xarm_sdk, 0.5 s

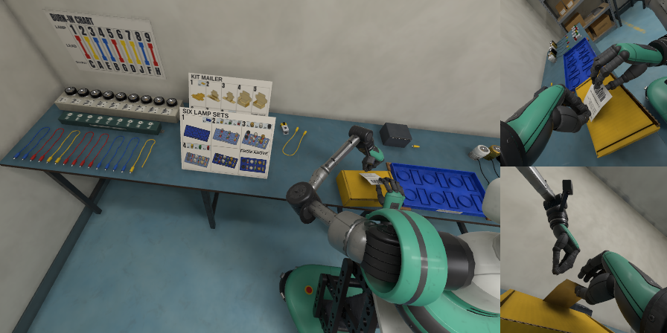R 415 -2 944, 97 7 -24, 25 -10 96, 15, tips 15 31 125, 21 61 125, 4 62 126, -13 62 122, -28 64 109. L 474 54 956, 0 0 -100, -11 99 0, 0, tips 14 -46 123, 21 -51 126, 5 -49 125, -12 -51 122, -28 -53 109. Base. Camera -142 527 1746, 58 2 -82, 10 -99 5
right.set_servo_cartesian([414.6, -2.2, 944.2, 104.2, -6.3, 92.3])
right.set_gripper_position(133)
right.move_thumb(15.4, 31.4, 124.9)
right.move_index(21.2, 61.4, 125.3)
right.move_middle(4.2, 61.6, 125.5)
right.move_ring(-12.9, 62.4, 121.6)
right.move_little(-27.8, 64.1, 109.5)
left.set_servo_cartesian([474.4, 54.2, 955.9, -179.8, 0.0, -173.6])
left.set_gripper_position(0)
left.move_thumb(14.4, -45.7, 122.6)
left.move_index(21.5, -50.8, 125.6)
left.move_middle(5.1, -49.3, 124.6)
left.move_ring(-12.3, -51.2, 121.8)
left.move_little(-27.8, -52.6, 108.9)
base.move(0.0, 0.0, 0.0)

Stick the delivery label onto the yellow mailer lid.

right.set_servo_cartesian([407.6, -2.2, 928.3, 107.5, -5.9, 91.9])
right.set_gripper_position(131)
right.move_thumb(14.6, 32.3, 124.3)
right.move_index(21.6, 61.3, 125.6)
right.move_middle(4.2, 61.5, 125.5)
right.move_little(-27.0, 63.9, 109.4)
left.set_servo_cartesian([472.4, 18.5, 943.5, -179.8, 0.0, -173.6])
left.move_thumb(18.9, -70.2, 109.8)
left.move_index(19.3, -33.7, 117.6)
left.move_middle(4.6, -42.9, 121.1)
left.move_ring(-12.3, -51.4, 121.7)
left.move_little(-27.7, -52.5, 108.9)
